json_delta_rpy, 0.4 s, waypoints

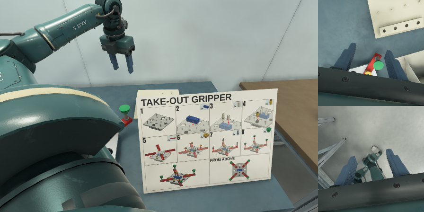R 309 -421 167, 0 0 -100, -68 -73 0, 60. L 339 586 246, 9 4 -100, 42 -91 0, 60. Base. Head 50 40. Camera 84 65 525, 49 59 -64, 76 -64 0

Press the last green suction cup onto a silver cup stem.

{"done": true}
